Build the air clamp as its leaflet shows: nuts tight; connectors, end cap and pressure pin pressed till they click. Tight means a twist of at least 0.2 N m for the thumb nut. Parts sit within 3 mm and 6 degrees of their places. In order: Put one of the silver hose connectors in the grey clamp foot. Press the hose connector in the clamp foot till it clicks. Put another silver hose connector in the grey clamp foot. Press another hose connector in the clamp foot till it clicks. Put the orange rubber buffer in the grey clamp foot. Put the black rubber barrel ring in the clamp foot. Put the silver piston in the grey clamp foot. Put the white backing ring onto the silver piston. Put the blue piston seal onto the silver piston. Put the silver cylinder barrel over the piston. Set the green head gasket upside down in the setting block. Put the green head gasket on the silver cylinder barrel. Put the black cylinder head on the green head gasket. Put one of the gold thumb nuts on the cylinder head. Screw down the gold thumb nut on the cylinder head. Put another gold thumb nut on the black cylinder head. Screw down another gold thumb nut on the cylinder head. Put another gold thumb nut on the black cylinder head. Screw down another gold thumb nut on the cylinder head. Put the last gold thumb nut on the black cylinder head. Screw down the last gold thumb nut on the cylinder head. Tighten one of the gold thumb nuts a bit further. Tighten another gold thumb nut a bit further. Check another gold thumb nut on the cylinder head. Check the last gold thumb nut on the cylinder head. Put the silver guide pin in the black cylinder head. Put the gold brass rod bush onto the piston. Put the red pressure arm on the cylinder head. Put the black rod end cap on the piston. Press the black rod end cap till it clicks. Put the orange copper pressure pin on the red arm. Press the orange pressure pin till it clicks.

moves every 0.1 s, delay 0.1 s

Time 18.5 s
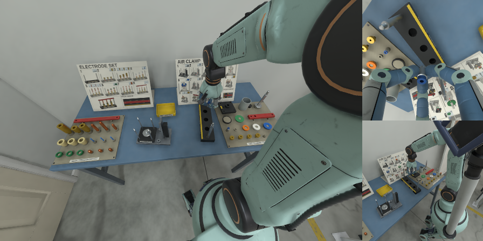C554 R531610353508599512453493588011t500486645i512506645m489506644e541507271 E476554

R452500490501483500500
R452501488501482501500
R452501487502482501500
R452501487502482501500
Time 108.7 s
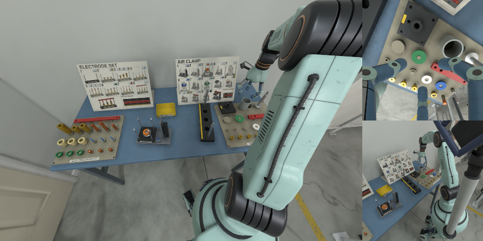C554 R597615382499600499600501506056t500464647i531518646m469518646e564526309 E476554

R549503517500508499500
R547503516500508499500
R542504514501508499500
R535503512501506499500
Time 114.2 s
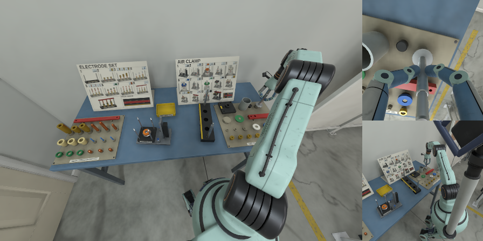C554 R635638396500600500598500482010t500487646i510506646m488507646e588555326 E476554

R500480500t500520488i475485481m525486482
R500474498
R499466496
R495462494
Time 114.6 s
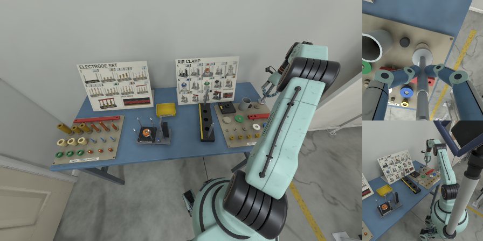C554 R635629395500600500598500482009t500488646i510506646m488507646e587553325 E476554

R488461490500499500500
R479464487500498500500
R469472486499495500500
R461480486499493500500
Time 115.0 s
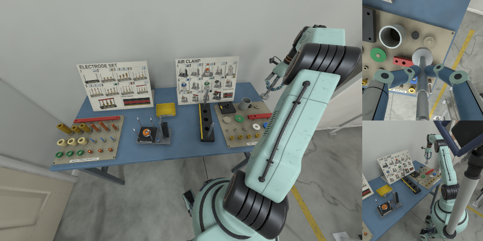C554 R628614391500600500599500485009t500488646i510506646m488507646e582542319 E476554

R457485485500493500500
R453486484500492501500
R452486483499492501500
R454486483499493500500
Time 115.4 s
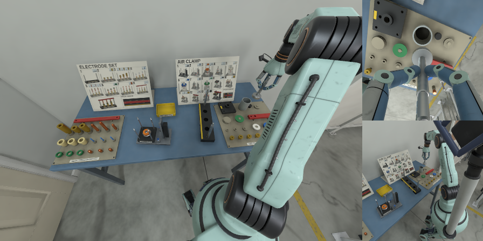C554 R609607384500600500600500497009t500488646i510506646m488507646e570528310 E476554

R455486483499493500500
R456486482500492501500
R456487482500492501500
R456487483499492501500
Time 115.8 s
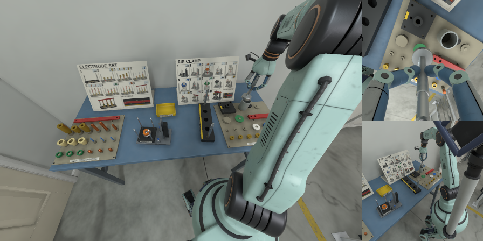C554 R590602376501600500600499508009t500488646i510506646m488507646e558518299 E476554

R453489484499492501500
R451491485500492501500
R451493488500491501500
R450495491499490500500
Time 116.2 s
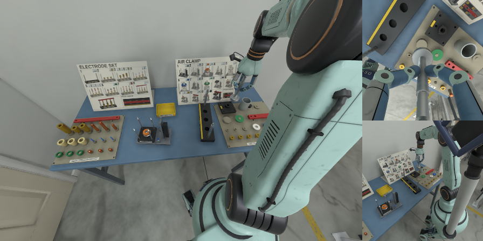C554 R569598369500600501598499521009t500488646i510506646m488507646e549512289 E476554

R449498493499490500500
R448499493500491501500
R448498493500491501500
R450498494500490501500
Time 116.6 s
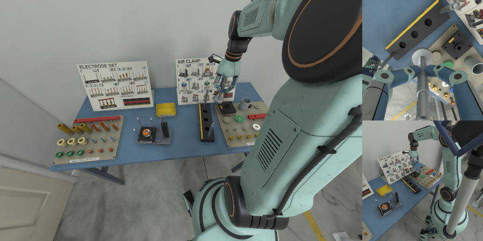C554 R546597365501600500594499535009t500488646i510506646m488507646e543510282 E476554

R449499495499490501500i475487482
R450500495499490501500
R450500495500490501500
R450499493500490501500
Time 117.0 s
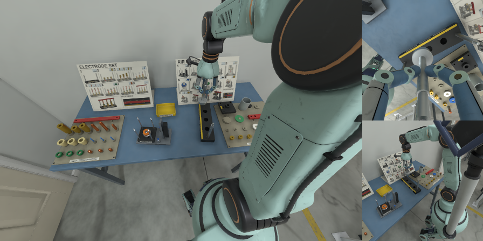C554 R524597363501600500587499549009t500488646i510506646m488507646e540510281 E476554

R450498490500490501500
R450498486500491501500
R450498483500491501500
R451498482500491501500
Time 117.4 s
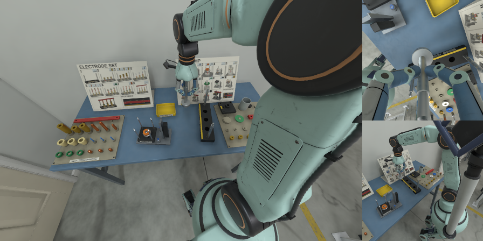C554 R502596357501600500579499561009t500488646i510506646m488507646e536510281 E476554

R452499481500491501500
R453499480499491501500
R453500481499491501500
R454500482500491501500
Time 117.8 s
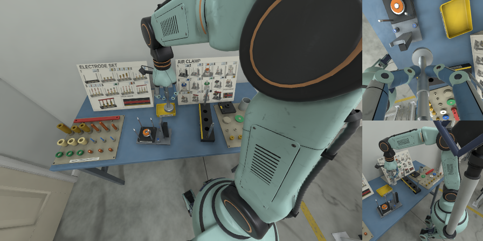C554 R478596348501600500569500573009t500488645i510507646m488507646e529511281 E476554

R453501483500490501500
R453502484500490501500
R455505485499491501500
R460509486499492501500
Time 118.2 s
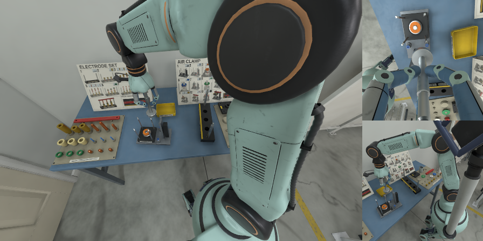C554 R460597341501600500559500581009t500488645i510507646m488507646e523513283 E476554

R472518490500494501500
R483526494
R493531497
R498532498
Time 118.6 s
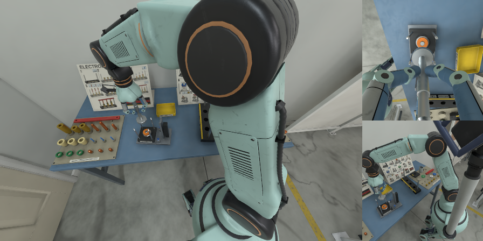C554 R449606337500600500553500585009t500488645i510507646m488507646e515517286 E476554

R501531499
R502527500t500518489i475485481m526487482
R501522500
R500517500
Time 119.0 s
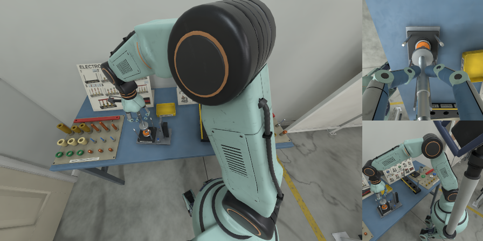C554 R449620337500600500553500585009t500488645i510506646m488507646e512520288 E476554

R500512500
R501509499
hold
R500500500
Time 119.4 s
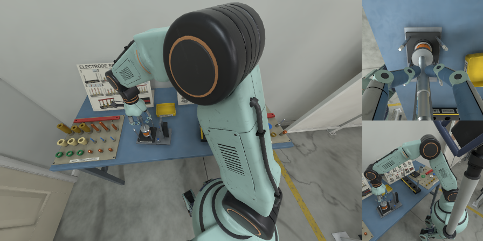C554 R449625337500600500553500585009t500488645i510506646m488507646e510521290 E476554

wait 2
R500500500
R500502500501499499500
R500505500
R499506500501500499500
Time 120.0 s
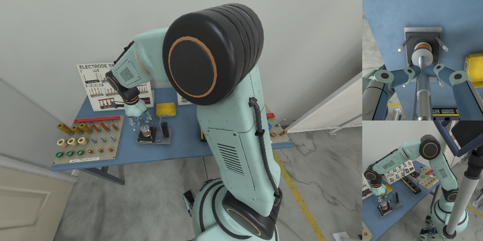C554 R449626337500600500553500585009t500488645i510506646m488507646e510521290 E476554

R499506500
R499506500
R500505500
R501504500
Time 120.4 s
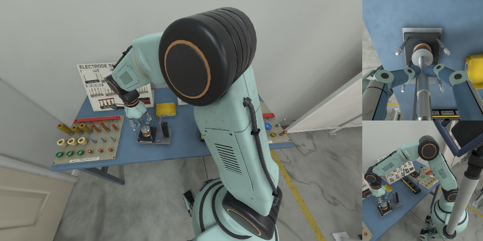C554 R449629337501600501553498585009t500488645i510506646m488507646e508523291 E476554

R500503500
R500502500
hold
hold
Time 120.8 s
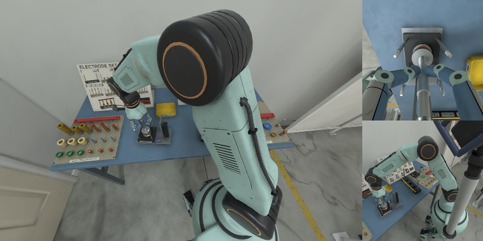C554 R449631337501600501553499585009t500488645i510506646m488507646e508523291 E476554

hold
R499500500
R499501500t500518490i475486481m526488482
R499502500
R500502499
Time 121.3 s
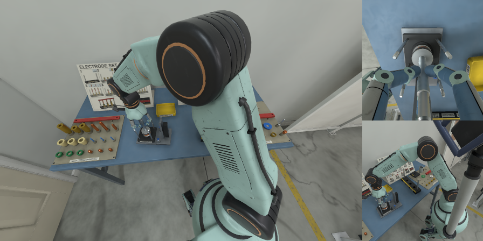C554 R449631337501600501553498585009t500488645i510506646m488507646e507523291 E476554

R500502499
R500502499
hold
R500501500
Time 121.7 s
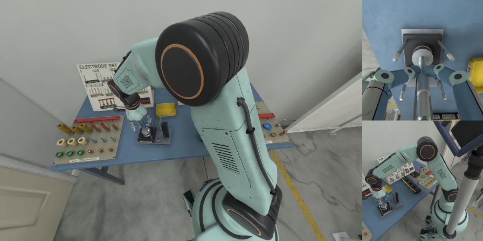C554 R449632337501600501553498585009t500488646i510506646m488507646e507523292 E476554

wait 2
R500501500t500514493i480489487m520491488
Rt500505498i493496497m507497497
Rt500499500i501500500m499500500
Rt500497500i503501500m498502500
Rt500495500i504502500m496502500
Rt500482500i516509500m485509500
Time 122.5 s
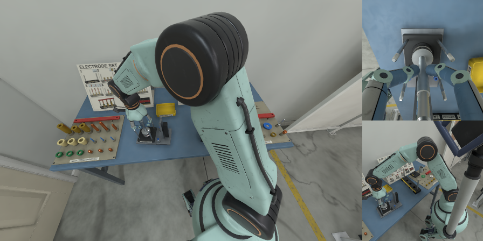C554 R449633337501600501553498585015t500485646i513507647m486508646e507524292 E476554

Rt500476500i522513500m479512500
Ri517510500m484509500
Rt500491500
Ri504502500m498501500
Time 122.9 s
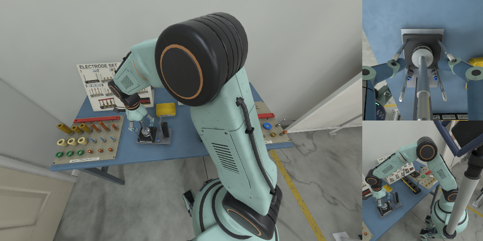C554 R449633337501600501553498585059t500462646i532519647m467519646e507524292 E476554

Ri501500500
hold
R500499500
R500495500
R500491500
R500486500
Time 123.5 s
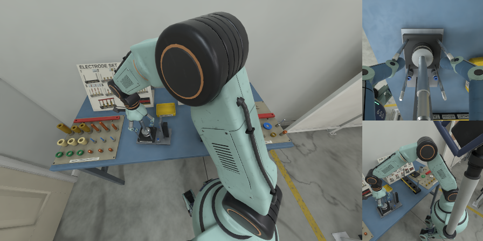C554 R449632337501600501553498585062t500461646i534520647m466519646e507523292 E476554

R499482500
R500477500
R500472500
R500470500499500501500
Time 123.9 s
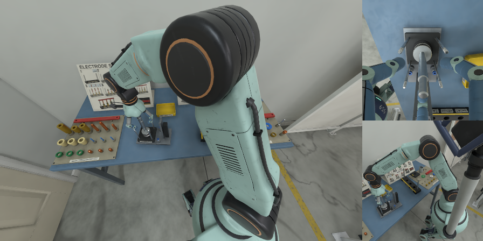C554 R449624337501600501553498585062t500461646i534520647m466519646e509521290 E476554

R500470500
R500474500499500500500
R500480499
R500489499
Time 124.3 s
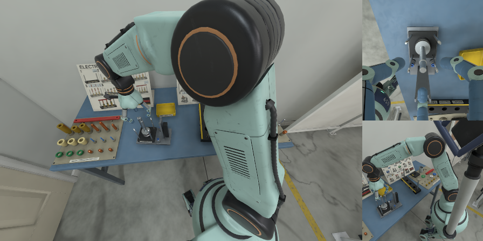C554 R449612337500600500553500585062t500461646i534519647m466519646e513518287 E476554

R500496500
hold
hold
hold
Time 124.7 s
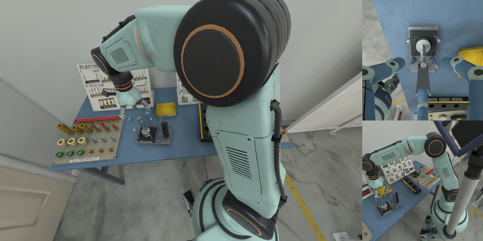C554 R449609337500600500553500585062t500461646i534519647m466519646e514518286 E476554

hold
R500501500
hold
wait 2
R507500503500502500500t500499500i501500500m499500500
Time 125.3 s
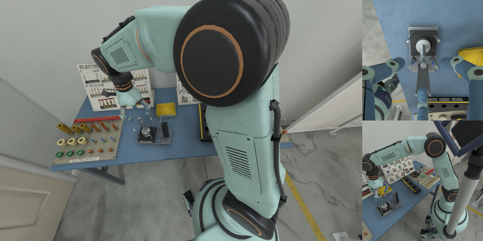C554 R449609337500600500553500585062t500461646i534519647m466519646e514518286 E476554

R516500506500503500500
R526499508500505500500
R534500510500506500500
R543500512500508500500
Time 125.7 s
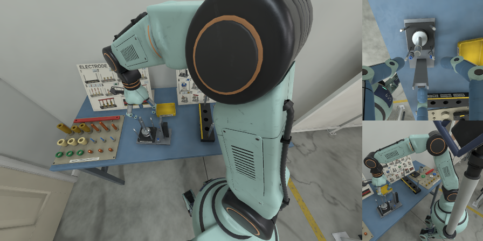C554 R457609339500600500558500582063t500460646i535519647m466519646e517516286 E476554

R549500514500509500500
R552500515500510499500
R551499515500510499500
R549499514500510499500
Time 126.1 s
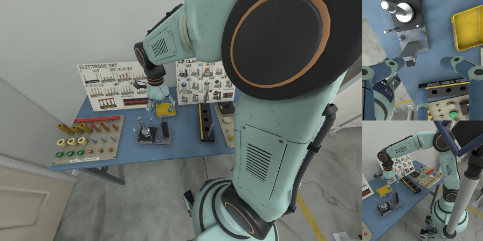C554 R478609346500600500568501573063t500460646i535519647m466519646e527512283 E476554

R548499513500510499500
R550499512500510499500
R551499512500510499500
R554500512500510499500
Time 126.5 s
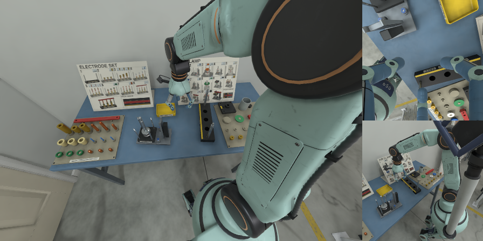C554 R503608352499600499580501560063t500460646i535519647m466519646e535510280 E476554

R555500513501510499500
R555501513501510499500
R553501512500509499500
R552503511500510499500
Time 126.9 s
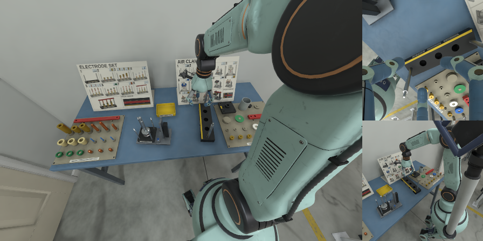C554 R524609357499600500587501549063t500460646i535519647m466519646e539509279 E476554

R551506509500511499500
R551510502500511499500
R553513496500511499500
R551513493500511499500
